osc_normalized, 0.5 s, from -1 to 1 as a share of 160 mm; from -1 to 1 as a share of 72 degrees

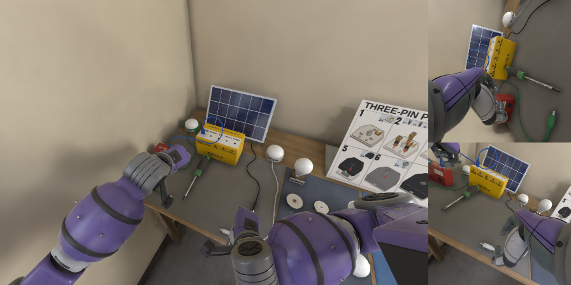R 271 -121 43, 13 16 -98, 78 -63 0, 15, tips 17 26 107, 17 69 108, 6 43 74, -10 41 66. L 505 14 105, 50 28 -82, -49 87 0, 12, tips 17 -28 106, 18 -66 108, 6 -43 74, -10 -40 66. Base. Camera 135 -23 575, 66 -19 -72, -28 -96 0

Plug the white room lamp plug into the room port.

[0.000, 0.000, 0.000, 0.000, 0.000, 0.000, 0.68, 0.000, 0.000, 0.000, 0.000, 0.000, 0.000, 0.000, 0.000, 0.000, 0.000, 0.000, 0.000, -0.167, 0.255, -0.120, -0.240, 0.308, 0.199, 0.75, 0.000, 0.000, 0.000, 0.000, 0.000, 0.000, 0.000, 0.000, 0.000, 0.000, 0.000, 0.000, 0.000, 0.000, 0.000]
